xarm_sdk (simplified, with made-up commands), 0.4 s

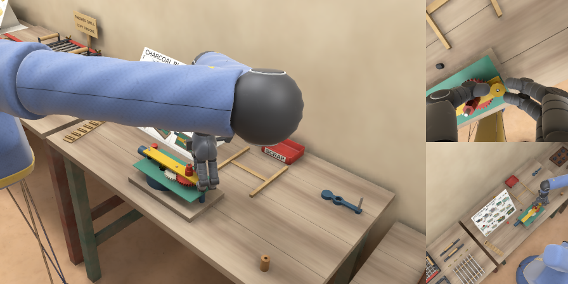R 561 -351 99, 0 0 -100, -42 -91 0, 24, tips 0 -24 158, 15 23 160, -15 23 160. Base. Camera -59 -1086 889, 55 62 -56, 76 -65 4
arm.set_servo_cartesian([561.3, -351.4, 98.6, 180.0, 0.0, -24.6])
arm.set_gripper_position(137)
arm.move_thumb(0.0, -24.1, 158.5)
arm.move_index(15.2, 23.0, 159.9)
arm.move_middle(-15.2, 22.8, 159.8)
base.move(0.0, 0.0, 0.0)

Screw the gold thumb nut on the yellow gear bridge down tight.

arm.set_servo_cartesian([561.4, -351.3, 98.6, 179.9, 0.1, -24.7])
arm.set_gripper_position(82)
arm.move_thumb(0.0, -22.1, 158.6)
arm.move_index(15.2, 15.0, 159.9)
arm.move_middle(-15.2, 17.9, 159.9)
